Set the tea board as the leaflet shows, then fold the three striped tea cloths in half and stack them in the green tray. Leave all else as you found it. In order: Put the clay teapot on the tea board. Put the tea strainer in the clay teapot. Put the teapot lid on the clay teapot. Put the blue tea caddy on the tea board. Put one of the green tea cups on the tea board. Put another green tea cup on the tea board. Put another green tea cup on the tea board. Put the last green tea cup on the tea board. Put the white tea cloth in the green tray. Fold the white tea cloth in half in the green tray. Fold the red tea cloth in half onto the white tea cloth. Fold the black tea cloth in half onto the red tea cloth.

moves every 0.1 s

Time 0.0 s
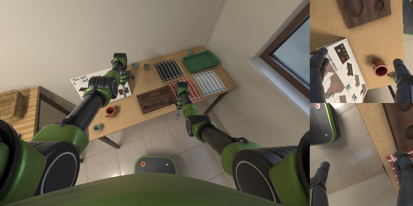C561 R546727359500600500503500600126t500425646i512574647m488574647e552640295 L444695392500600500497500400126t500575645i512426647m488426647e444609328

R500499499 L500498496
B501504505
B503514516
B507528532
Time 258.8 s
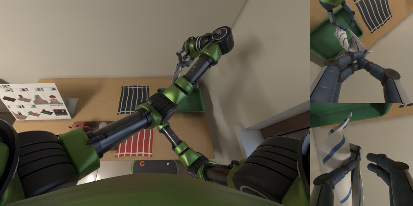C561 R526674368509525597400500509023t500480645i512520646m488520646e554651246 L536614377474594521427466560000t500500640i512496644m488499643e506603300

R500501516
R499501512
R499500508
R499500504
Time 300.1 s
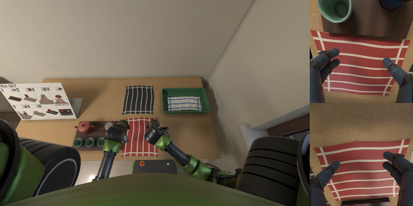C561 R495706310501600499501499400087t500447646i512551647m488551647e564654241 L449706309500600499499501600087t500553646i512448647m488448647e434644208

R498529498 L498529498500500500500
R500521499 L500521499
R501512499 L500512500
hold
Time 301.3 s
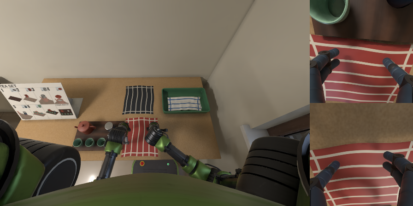C561 R495713310500600499501499400087t500447646i512552647m488551647e564654241 L448713309500600499499501600088t500553646i512448647m488448647e435644208

hold
L501500500
hold
hold
R500507500 L500507499
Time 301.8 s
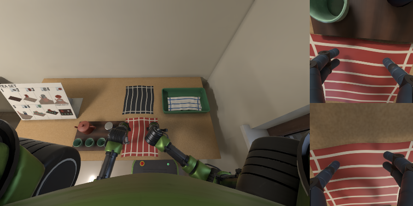C561 R495713310500600499501499400087t500447646i512552647m488551647e564654241 L449713309500600499499501600088t500553646i512448647m488448647e435644208

R500513499 L500513499
R501517499 L500517499
R500515499 L500515499
R501513499 L501512499
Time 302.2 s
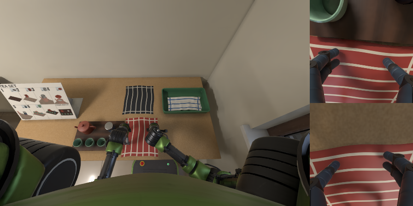C561 R495717310500600499501499400087t500447646i512552647m488551647e564654241 L448717309500600499499501600088t500553646i512448647m488448647e435644208

R500509500t500502500i500498500m500498500 L501509500t500498500i500502500m500502500
R500506500t500506500i500495500m500496500 L501506500t500495500i500504500m500505500
Rt500502500i500497500m500498500 L500503500t500497500i500503500m500503500
Rt500506500i500495500m500496500 Lt500492500i500506500m500506500
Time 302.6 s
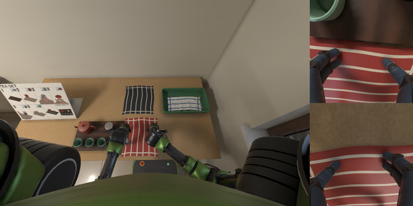C561 R497722308500600499500499400085t500448646i512550647m488550647e565656238 L450722307500600499500501600085t500552645i512448647m488451646e435647207

Rt500520499i500485500m500486500 Lt500478499i500517500m500515500
Rt500533495i500475498m500475498 Lt500465495i500527498m500526498
Rt500536492i500472496m500472496 L500503499499500500500t500464492i500530496m500528496
Rt500529491i500473494m500473494 Lt500471491i500529495m500526495
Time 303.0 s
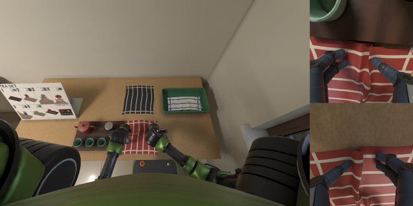C561 R497722308500600499500499400038t500476642i512531645m488532646e565657239 L450722307500600498500502600037t500522642i512465646m488472645e435647208

Rt500515495i500481496m500481495 Lt500486495i500523496m500517496
R500500501499500500500t500500501i500495500m500495499 Lt500501501i500507499m500503500
Rt500482507i500512504m500512504 Lt500519507i500489503m500487504
Rt500473508i500522505m500521505 Lt500528507i500479504m500478504
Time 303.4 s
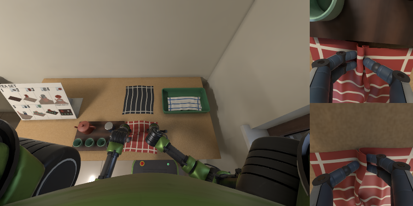C561 R498722305500600498502498400017t500484640i512518643m488519643e566657236 L451723304500600498498502600016t500515640i512482643m488482643e438647204

Rt500477505i500520503m500519503 Lt500526506i500479504m500478504
Rt500482503i500518502m500514502 L500501499t500523504i500481502m500480502
Rt500485502i500513501 Lt500519502i500486501m500486501
Rt500487501i500509500m500502500 Lt500519501i500489500m500488500
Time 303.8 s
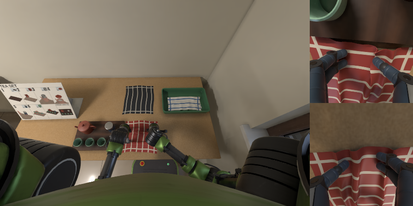C561 R497721308500600498500498400056t500466645i512539647m488538647e564657239 L450721307500600499500501600053t500532645i512461647m488464647e435647208

Rt500487501i500506500 Lt500519501i500492500
R501503501i500503500 Lt500516500i500496500
Rt500489501i500499500 Lt500501500i500501500m500501500
Rt500491500i500501500 Lt500483498i500512499m500516498
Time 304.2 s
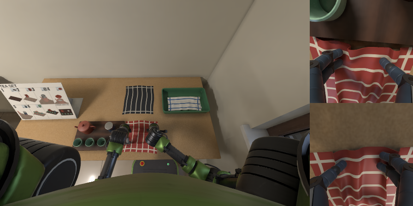C561 R497721308500600499500499400063t500461645i512543647m488538647e565657239 L450722307500600499500501600073t500546645i512456646m488456647e435647208

Rt500502500i500498500m500497500 Lt500468493i500522497m500526496
Rt500509499i500494500m500494500 Lt500464490i500526495m500527494
Rt500514498i500490499m500490499 Lt500472491i500524495m500522495
Rt500513498 Lt500488498i500517498m500513498
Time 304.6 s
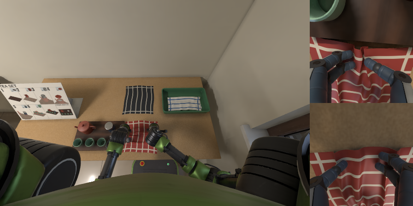C561 R495719310500600499501499400055t500465645i512541647m488533646e563654241 L448720309500600498499502600012t500510637i512479642m488484642e435645209

Rt500509499 Lt500500504i500506501m500505502
Ri500493500m500497500 Lt500507506i500499502m500499503
Rt500500501 Lt500506505i500499502m500498503
Ri500495500 Li500498502m500498502
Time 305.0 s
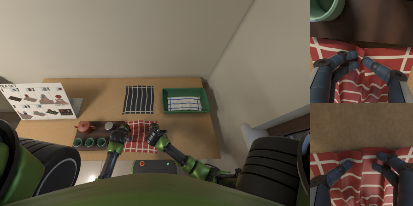C561 R495719310500600498501498400042t500473644i512538646m488528646e563654241 L449720309500600498499502600008t500511641i512484644m488488644e435645209

Rt500499501 Lt500504503i500498502m500498502
hold
Rt500500501i500496500 L500501500499500500500t500499500i500503500m500504499
R501501500 L500501500498500500500t500489495i500511497m500512496
Rt500507498i500491499m500494499 Lt500479488i500519492m500520491
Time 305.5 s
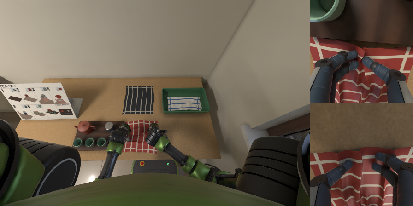C561 R497722308500600498500498400040t500474645i512535646m488527646e564657239 L450722307500600498500502600004t500509642i512485645m488491644e436647208

Rt500517494i500483497m500486497 L500500501498500500500t500479488i500520492m500518492
R500501499499500500500t500527488i500476494m500478493 Lt500483491m500516493
Rt500524489i500476494m500479493
Rt500517493i500482495m500483495 Li500514494m500516492
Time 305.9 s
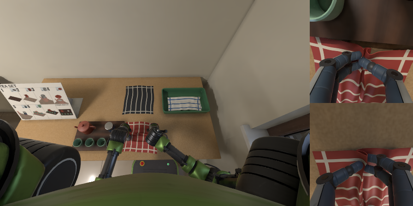C561 R495720310500600497501497400000t500497636i512514642m488509641e563654241 L449720309500600496499504600000t500503639i512492643m488495643e435645210

Rt500510498 L500500499t500483491m500517492
R501500500t500511497i500488497m500487496 Lt500483490i500515493
Rt500513495i500487496m500485494
R501500500499500500500t500514494i500485495m500483493 Lt500482490m500518491
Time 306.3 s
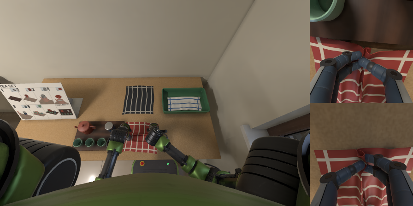C561 R495719310500600497501497400000t500498638i512512644m488510644e563654241 L449720309500600496499504600000t500503640i512493643m488495644e435645210

Rt500515492i500485493m500482492 Li500515493
Ri500484493m500481492
Rt500516491 Lt500482489i500516492
Ri500483493m500481491 Lm500519490
Rm500480491
Ri500483492m500480490
Rt500517490i500483492
Rm500480490
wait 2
R501498499t500511494i500486494m500485493 L500498499501500500500t500487493i500512495m500514494
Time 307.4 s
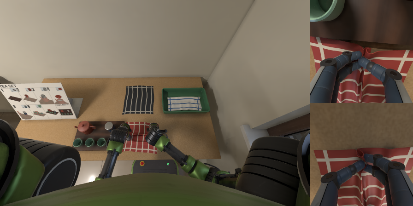C561 R495719310500600496501496400000t500498639i512511644m488509645e563654241 L449720309500600496499504600000t500503640i512493644m488495644e435645210

R501495498501500500500t500497502i500496499m500497498 L500496499t500501501i500502500m500501499
R501492495502500500500t500482506i500508502m500510501 L500492499502500500500t500516505i500489503m500487502
R500490492t500484506i500505502m500508502 L501490498t500513505i500493503m500490502
R500491490502500500500t500477504i500514502m500517502 L501490497502500500500t500520504i500484502m500483502
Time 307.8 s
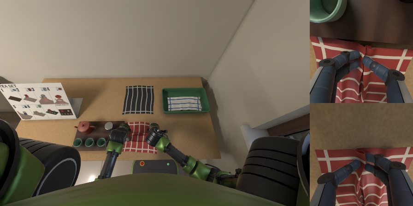C561 R495717308500600498501498400012t500486644i512515646m488514646e564654240 L448718308500600497499503600010t500513645i512486646m488487646e435645209

R500494489t500493501i500504501m500505501 L501494496t500506501i500495501m500495501
R500497491t500490500i500510500m500510500 L500497497t500510500i500490500m500490500
R500499493t500493500i500509500m500508500 L500499498t500510500i500490500m500490500
Lt500509500
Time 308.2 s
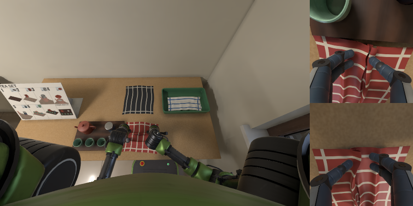C561 R495716306500600499501499400036t500472646i512526647m488526647e566654240 L448716308500600499499501600033t500526646i512476647m488476647e434644207

hold
hold
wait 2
R500500501502500500500t500497500i500503500m500503500 L500500502502500500500t500505500i500495500m500495500
R500501502503500500500 L500501504503500500500
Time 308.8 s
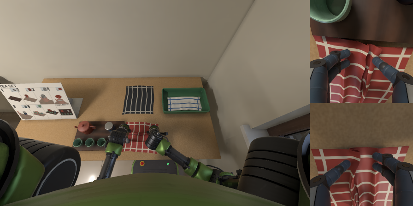C561 R495716305500600499501499400044t500469646i512530647m488530647e567654240 L448716308500600499499501600046t500532646i512469647m488469647e434644207

R500505501503500500500t500497500m500503500 L500505504504500500500
R500509500503500500500 L500509502
R500510500 L501510501
R500509500t500501500i500499500m500499500 L500509500t500499500i500501500m500501500
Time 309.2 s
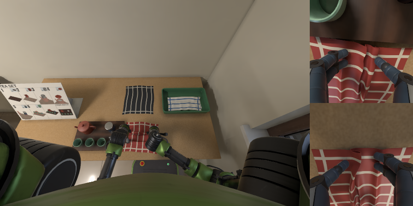C561 R495718306500600502501502400049t500466646i512533647m488533647e567654240 L448718309500600502499498600053t500536646i512466647m488466647e434644207

R500506502t500506499i500495499m500495499 L500505502t500492498i500507499m500506499
R500503503t500503500i500496500m500496500 L500504503t500483496i500514498m500513498
R500503505500500500500t500504500i500495500m500495500 L500504505t500473492i500522495m500522495
R500503506t500504500i500500501m500495500 L500503506t500471489i500529492m500524493
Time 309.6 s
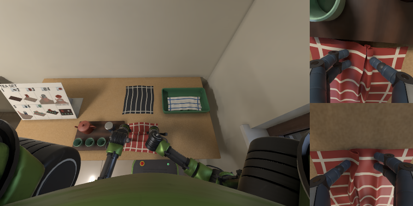C561 R497721305500600502500502400045t500470645i512533647m488532647e567656238 L450722308500600502500498600029t500520642i512471646m488477645e435647207

R500503507500500500500t500505500i500499500 L500503507t500477490i500527492m500520493
R500503507500500500500t500505500i500499500m500491500 L500501506500500500500t500488496i500515496m500513497
R500503507t500504500i500499500m500494500 L500500506t500498503i500506501m500505501
R500503507t500504500i500499500m500499500 L500499506499500500500t500501503i500503501m500502501
